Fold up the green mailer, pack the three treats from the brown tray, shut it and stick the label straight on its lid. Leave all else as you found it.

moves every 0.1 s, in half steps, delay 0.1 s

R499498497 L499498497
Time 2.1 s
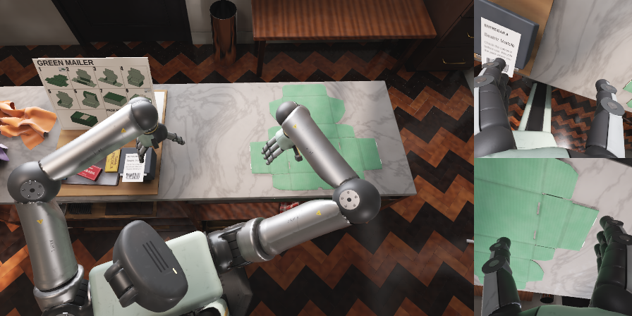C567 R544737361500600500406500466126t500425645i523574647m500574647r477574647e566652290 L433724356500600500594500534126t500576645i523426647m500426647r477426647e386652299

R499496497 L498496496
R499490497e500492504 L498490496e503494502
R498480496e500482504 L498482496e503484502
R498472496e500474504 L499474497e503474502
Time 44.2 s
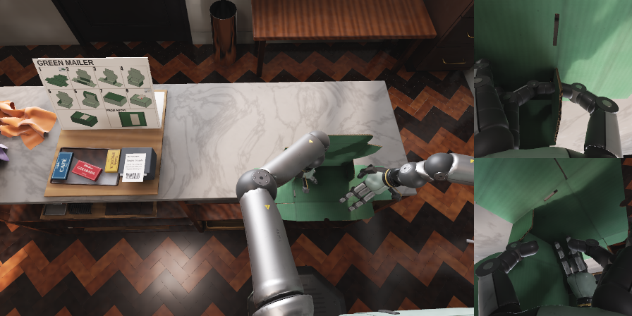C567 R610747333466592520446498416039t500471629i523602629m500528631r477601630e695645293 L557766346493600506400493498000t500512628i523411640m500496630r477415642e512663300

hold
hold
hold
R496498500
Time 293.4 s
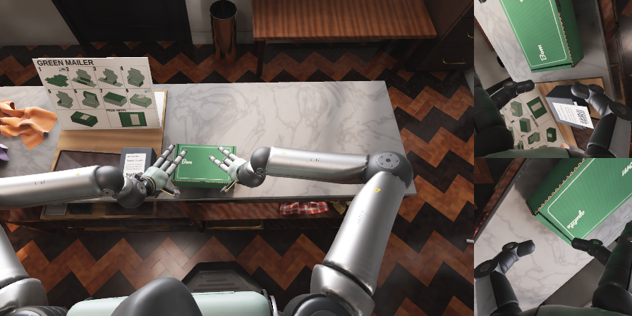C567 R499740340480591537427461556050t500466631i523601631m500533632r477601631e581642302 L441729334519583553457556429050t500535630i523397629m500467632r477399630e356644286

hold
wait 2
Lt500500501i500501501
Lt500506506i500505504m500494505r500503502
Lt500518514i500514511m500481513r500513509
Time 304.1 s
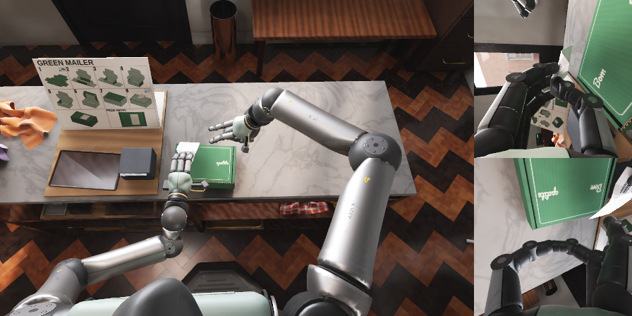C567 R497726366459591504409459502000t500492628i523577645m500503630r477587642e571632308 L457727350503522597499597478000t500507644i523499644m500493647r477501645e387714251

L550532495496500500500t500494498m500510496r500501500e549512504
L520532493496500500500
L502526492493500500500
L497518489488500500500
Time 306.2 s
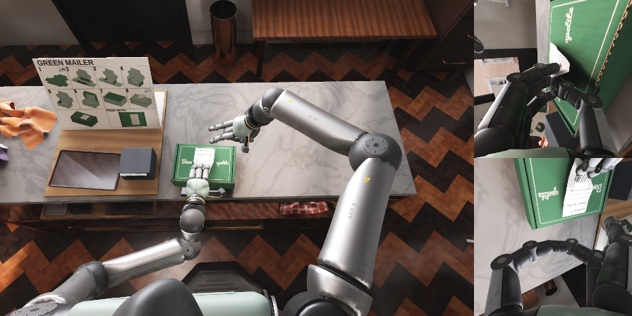C567 R497726366459591504409459502000t500492628i523577645m500503630r477587642e571632308 L468742344503542591498591458000t500507644i523500645m500493647r477502645e397718249

hold
R471514499498500496500
R443530498492500493500
R428536496488500493500
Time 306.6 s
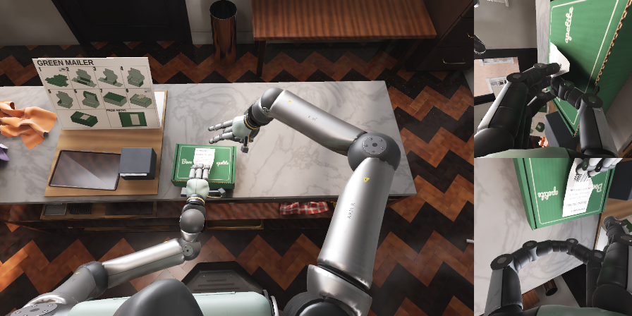C567 R493728366460592502408460502000t500492628i523577645m500503630r477587642e564634311 L468742344503542591498591458000t500507644i523500645m500494647r477502645e397718249

R428534496488500493500
R430534496491500492500
R432536497491500492500
R433534499490500494500
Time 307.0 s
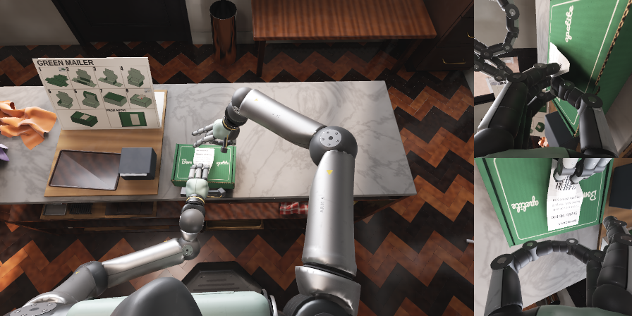C567 R480735366465594495406465505000t500492628i523577645m500503630r477587642e550638315 L468742344503542591498591458000t500507644i523500645m500494647r477502645e397718249

R434534498488498493500
R434534500489498491500
R439534501491500492500e363538476 Lm500513494
R463528499e410534479
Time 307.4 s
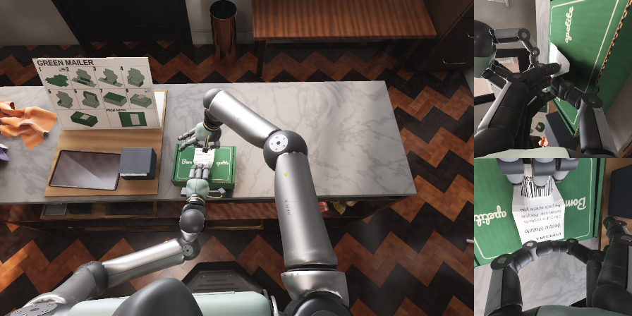C567 R465744366470594486405471507000t500492628i523577645m500503630r477587642e523645315 L468742344503542591498591458000t500507644i523500645m500494647r477502645e397718249

R489520498
R504522498
R505522496
R504512498
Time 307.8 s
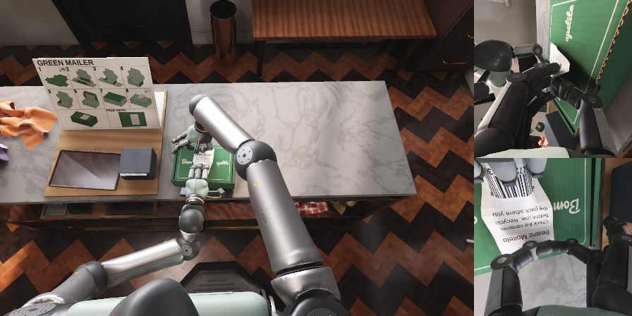C567 R460750366472595484404473508000t500492628i523577645m500503630r477587642e511651312 L467742344503542591498591458000t500507644i523500645m500494647r477502645e397718249

Lt500495498m500510496
Lt500498499m500503499
Lt500500499m500499500
Lt500501500i500499500r500499500
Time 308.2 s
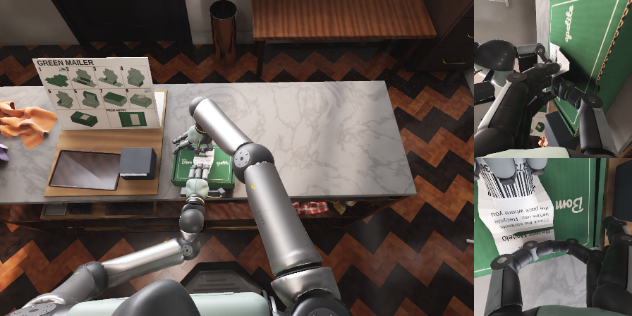C567 R460751367473595484404474508000t500492628i523577645m500503630r477587642e510652311 L467742344503542591498591458000t500507645i523500645m500494647r477502645e397718249

Li500498500m500499500r500498500
Lt500501500m500498500
Lt500503499i500496500m500497499r500496500
Lt500508500i500491501m500494500r500490501
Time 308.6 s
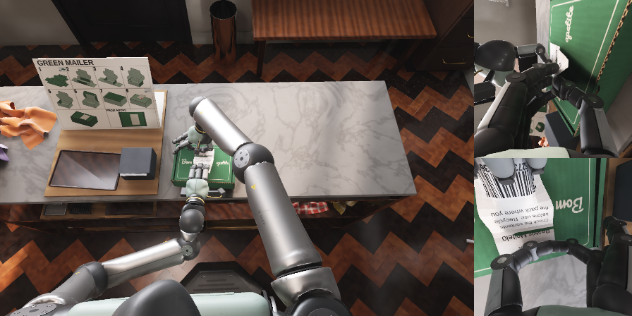C567 R460751367473595484404474508000t500492628i523577645m500503630r477587642e509652311 L468742344503542591498591458000t500509645i523499644m500492647r477501645e397718249

Lt500513500i500487502m500491500r500485502
Lt500517500i500484502m500489500r500483502
Lt500519499i500484501m500488500r500483501
Lt500518498i500487500m500490499r500487500
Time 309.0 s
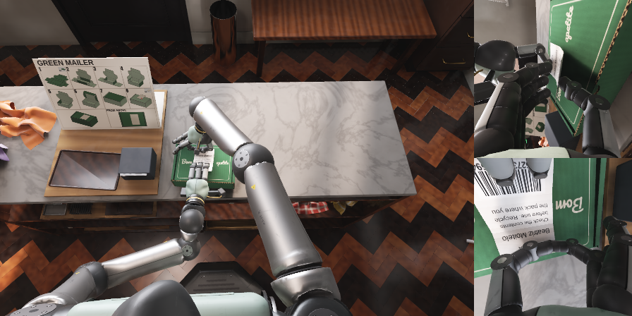C567 R460751367473595484404474508000t500492628i523577645m500503630r477587642e509652311 L468742344503542591498591458017t500519645i523488646m500485647r477488646e397718249

Lt500514498i500492500
Lt500509499m500497500r500496500
hold
Lt500502500
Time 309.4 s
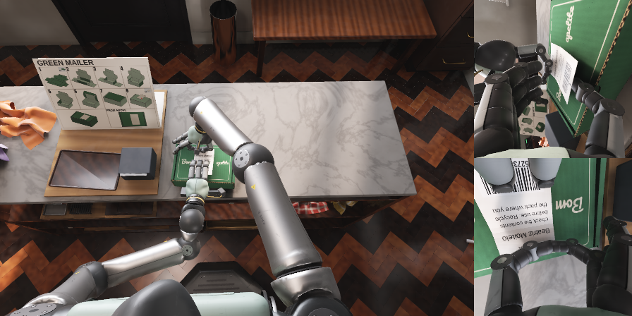C567 R460751367473595484404474508000t500492628i523577645m500503630r477587642e509652311 L468742344503542591498591458042t500535643i523476646m500475646r477476646e397718249

Lt500501501
Lt500499501
Lt500498502
Lt500497502
Lt500497502
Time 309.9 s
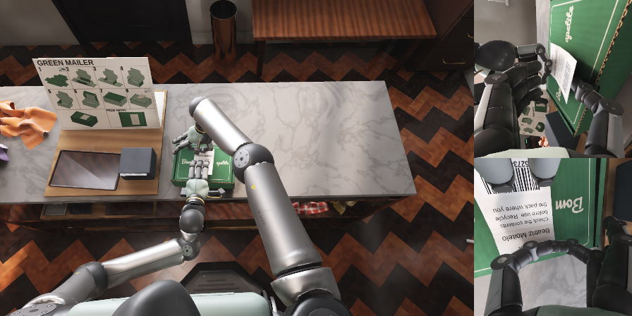C567 R460751367473595484404474508000t500492628i523577645m500503630r477587642e509652311 L468742344503542591498591458041t500534644i523475646m500475647r477476646e397718249

Lt500496501
Lt500496500
hold
L500496496t500497500
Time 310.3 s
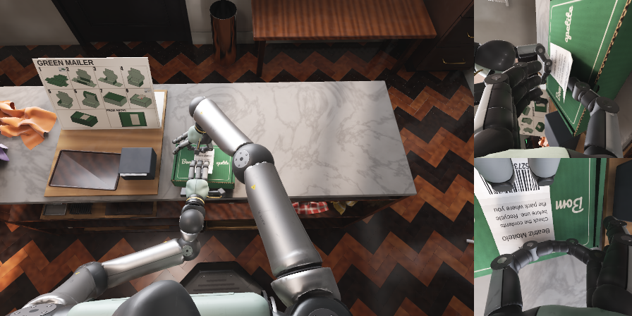C567 R460751367473595484404474508000t500492628i523577645m500503630r477587642e509652311 L468742344503542591498591458037t500530645i523475646m500475647r477476646e397718249

L501484479
L500472458
L493466442t500496499e504514446
L481466438t500496498e506518420
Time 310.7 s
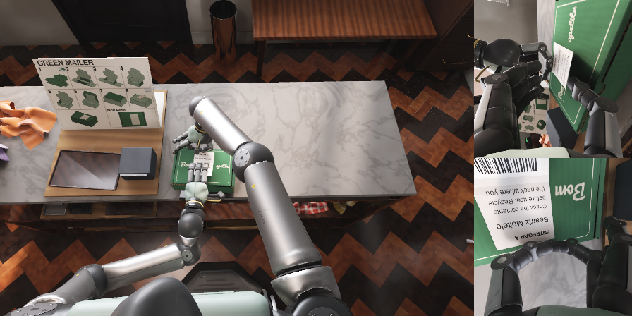C567 R460751367473595484404474508000t500492628i523577645m500503630r477587642e510652311 L467738339503542591498591458037t500530646i523475646m500475647r477476646e397718247

L477466437t500496498e507516411
L469466447e503510413
R501504494 L447470468e474498435
L422474486e434484465
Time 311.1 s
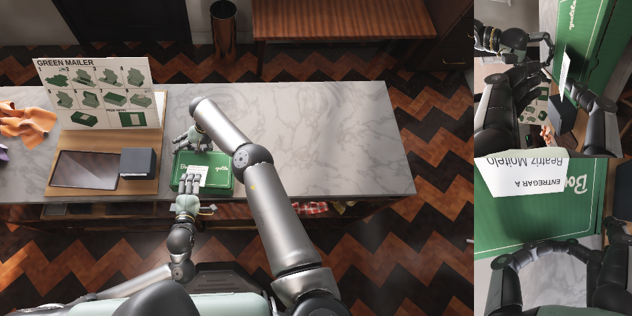C567 R460751367473595485404473508000t500492628i523577645m500503630r477587642e509652311 L461731327503543590498590457033t500526644i523475646m500475647r477476646e398721229

L413476494t500501500
L413474494
L410476495t500502500
L408478498t500502501
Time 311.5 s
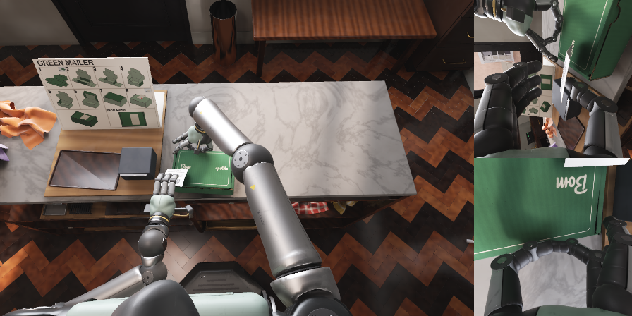C567 R460751367473595484404474508000t500492628i523577645m500503630r477587642e509652311 L442726325503542591498591458034t500526644i523475646m500475647r477476646e381716223

L411478500e385424506
L417476499t500502501e391414507
L450482498
L485492498
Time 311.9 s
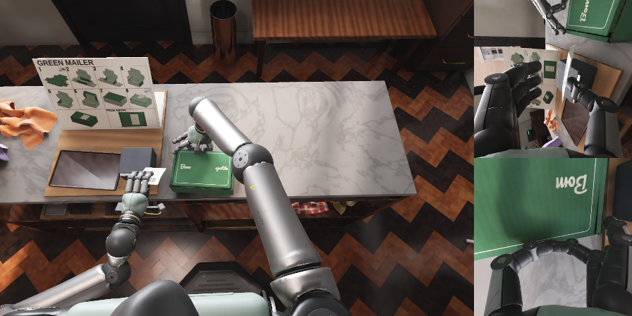C567 R460751367473595485404474508000t500492628i523577645m500503630r477587642e509652311 L422721325503542591498591458036t500529645i523475646m500475647r477476646e354698223

hold
hold
hold
hold
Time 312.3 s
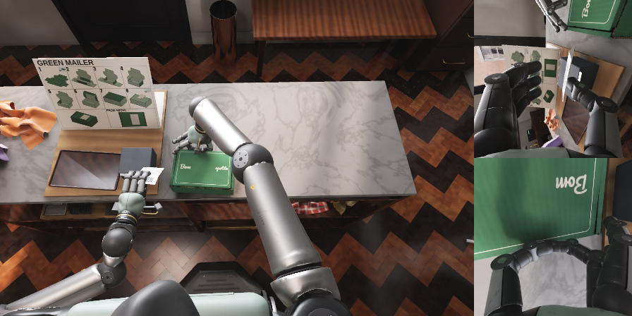C567 R460751367473595484404474508000t500492628i523577645m500503630r477587642e509652311 L422721326503542591498591458036t500529645i523475646m500475647r477476646e354698223

hold
L504500498
hold
hold
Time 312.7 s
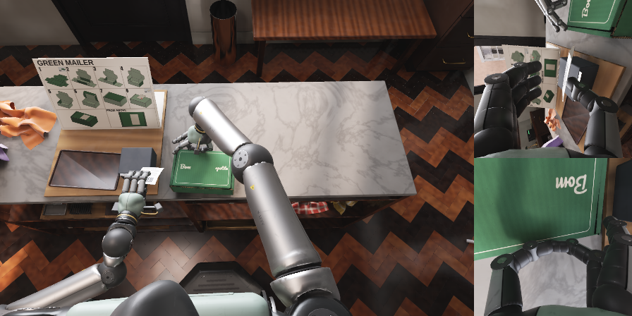C567 R460751367473595485404474508000t500492628i523577645m500503630r477587642e509652311 L422721325503542591498591458036t500529645i523475646m500475647r477476646e355698222

Lt500500499
hold
R501494494
R501474494
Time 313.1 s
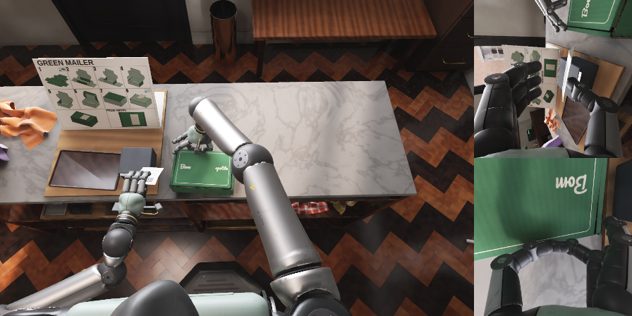C567 R460751367473595484404474508000t500492628i523577645m500503630r477587642e509652311 L422721325503542591498591458036t500529645i523475646m500475647r477476646e355698222

R508470484502502501500
R515480460506500501500e590484521 L504498498
R520486444511500502500e615502518
R522488441512500500500e603512508 Lt500500501
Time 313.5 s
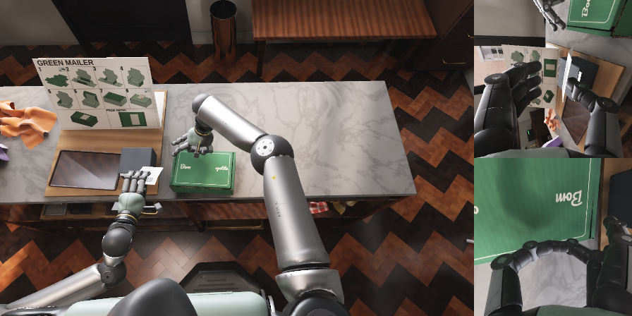C567 R461746361472595488404473507000t500492628i523577645m500503630r477587642e521648314 L422721326503542591498591458036t500529644i523475646m500475647r477476646e355698222

R521490433512500500500e596522495
R524490417516500500500e606534487
R527494416519500500500e594544479
R520512435514500499500e559542479 Lt500499500
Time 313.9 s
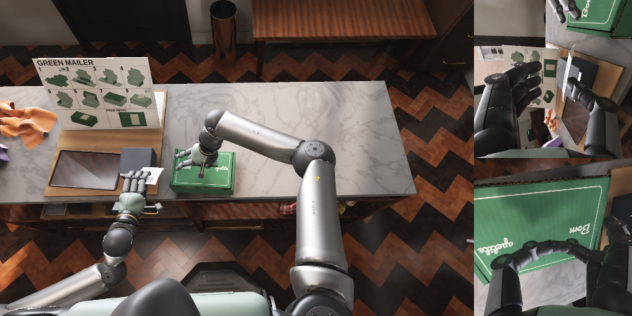C567 R466744346473596499404473505000t500492628i523577645m500503630r477587642e546653314 L422721326503542591498591458036t500529645i523475646m500475647r477476646e355698222

R512530461509500501500e524534487
R502530485e506518494
R498522496
R498514499
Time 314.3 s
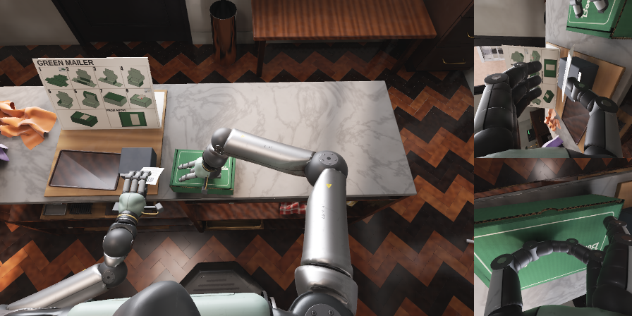C567 R468750340472596505404472503000t500492628i523577645m500503630r477587642e554659311 L422721326503542591498591458036t500528645i523475646m500475647r477476646e355698223

R502506497
R504478500496500500500
R507452509492500502500t500512493i500501500m500480486r500503498 L511498502
R508450526490500505500t500495511i500509496m500499507r500507495 L534498513504500500500
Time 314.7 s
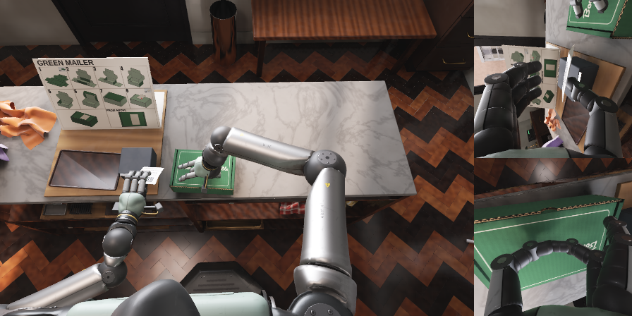C567 R468746340472596502404472504000t500492628i523578645m500503630r477587641e554658311 L423721326503542591498591458036t500528645i523475646m500475647r477476646e355699223

R513458536489500507500t500461522i500517491m500543522r500513490 L560500524509500501500
R515462537489500510500t500439517i500517490m500569516r500512491 L572498532509498501500
R512460538489502510500t500441508i500513491m500565508 L574496533510498499500
R500466535486508508500t500458498m500541496 L572496532510500499500t500500499e578542533
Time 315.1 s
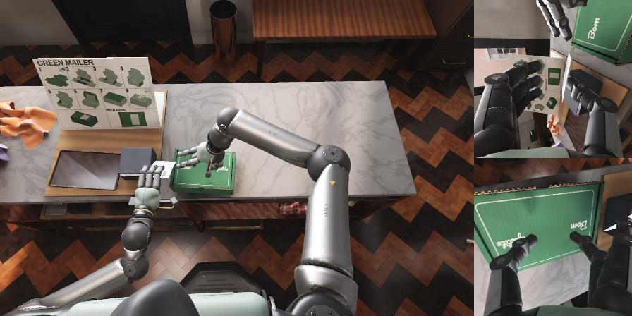C567 R471737349466594494406466507095t500446650i523595636m500559651r477597634e554654312 L437721333502536593499593464036t500528645i523475646m500475647r477476646e373712227

R485470537485514505500t500478495i500504496r500504496 L570500528507500500500e573534534
R480472542485516502500i500505496r500504496 L567508524e573528530
R479472543486514503500 L567514517e572524524
R481474543486514503500i500504497r500503498 L569516509
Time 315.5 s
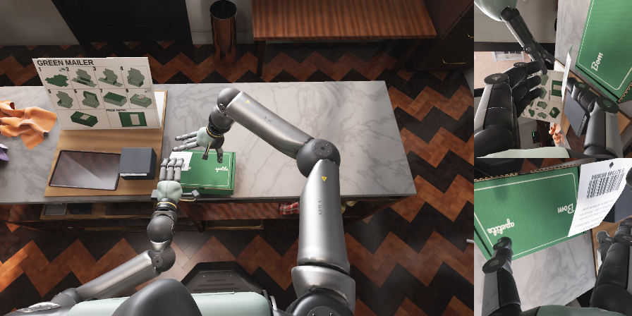C567 R467731358461591487409465521126t500425646i523598633m500574647r477598633e544650315 L452723339502533594499594467035t500528644i523475646m500475647r477476646e390719233

R487478537489514503500i500504496 L570514507
R494486517495508501500i500503497r500504496 L568512508497500501500
L558514509t500500501
R501498498 L533516503
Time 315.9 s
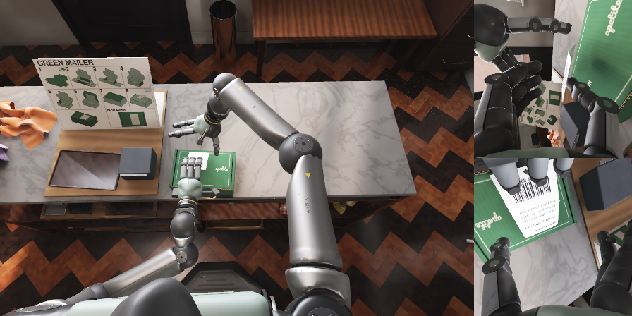C567 R465728363459590484411465529126t500424645i523601630m500574647r477601631e537648315 L465726341502534594499594466035t500528644i523475646m500475647r477476646e402722235

R501498498500500500500 L510516499
R498498496 L501518498
L501518498498500499500
L502518497493502500500
